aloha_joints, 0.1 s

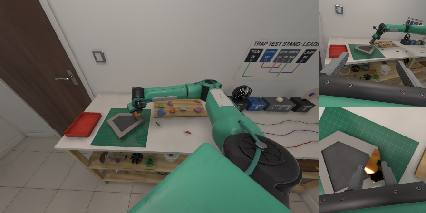R joints 76 50 -86 107 -122 74 65, 643 -244 937, 42 -1 -91, -6 -100 -2, 38. L joints -12 34 51 125 127 -87 137, 364 393 1134, 43 -90 -7, -90 -43 2, 110. Torso joints 654. Base. Head -37 41. Camera 121 -51 1453, 60 -46 -66, -61 -79 0
[-0.203, 0.599, 0.889, 2.182, 2.215, -1.515, 2.385, 1.00, 1.335, 0.871, -1.496, 1.870, -2.133, 1.292, 1.134, 0.35, 0.654, 0.000, 0.000, 0.000, -0.653, 0.714]

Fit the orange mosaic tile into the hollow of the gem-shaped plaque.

[-0.204, 0.598, 0.890, 2.183, 2.215, -1.515, 2.385, 1.00, 1.307, 0.825, -1.513, 1.861, -2.201, 1.255, 1.118, 0.25, 0.654, 0.000, 0.000, 0.000, -0.653, 0.714]
